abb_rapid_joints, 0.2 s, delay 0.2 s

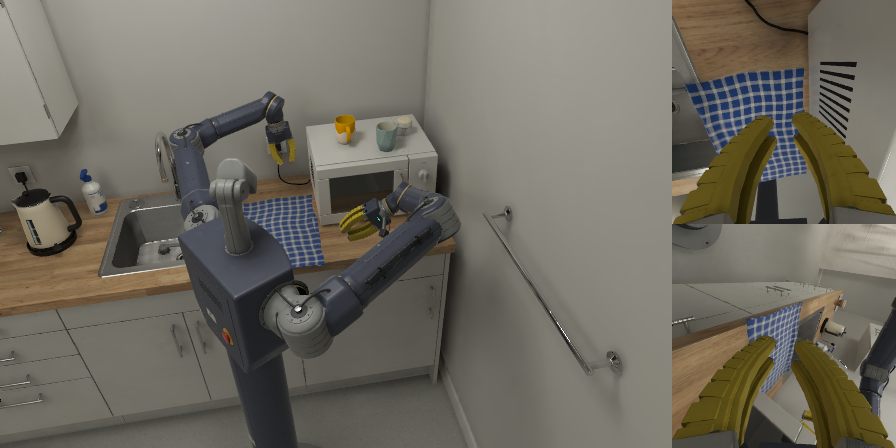R joints 102 1 -122 75 -27 78 135, 476 172 1076, -67 50 -55, -50 24 83, 23. L joints 114 75 -108 83 -117 109 33, 545 631 1129, 11 -6 -99, 87 -49 12, 23. Camera -364 -940 2176, 46 64 -61, 79 -61 -5
T_ROB_R: MoveAbsJ [101.9,1.2,-121.9,75.4,-27.0,77.9,135.1], vmax, fine, tool0;
T_ROB_R: g_MoveTo 23.0;
T_ROB_L: MoveAbsJ [114.2,74.9,-107.7,83.2,-117.2,109.2,33.3], vmax, fine, tool0;
T_ROB_L: g_MoveTo 23.0;

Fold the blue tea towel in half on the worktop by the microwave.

Stop;
